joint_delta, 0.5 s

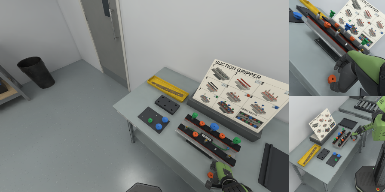R joints -39 37 126 -55 50, 288 -309 894, -1 -1 -100, 95 -32 0, 38, tips 15 20 124, 24 73 125, 6 73 125, -10 40 66. Torso joints 844. Base. Camera 128 13 1598, 66 11 -74, 17 -99 0

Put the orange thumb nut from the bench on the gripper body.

R497505499502506501t500500500i500499500r500500500 B500500500
